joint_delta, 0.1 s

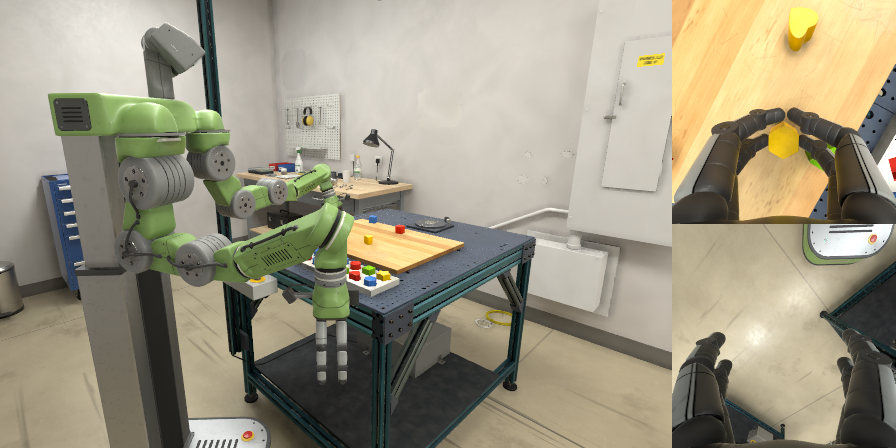R joints 24 -20 96 40 115 154 1, 451 -364 89, 0 0 -100, 0 100 0, 126, tips 18 -74 147, 18 74 147, -18 74 147, -18 -74 147. L joints 52 30 54 19 59 -118 58, 505 610 74, 32 -13 -94, -38 -93 0, 1, tips 19 11 143, 18 -7 142, -18 -24 146, -18 24 146. Torso joints 645. Base. Camera 449 -1026 523, 2 97 -25, 100 -2 -1

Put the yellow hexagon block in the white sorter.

L501510527483517471522501t500501500i500499500m500517495r500484495 B500500500
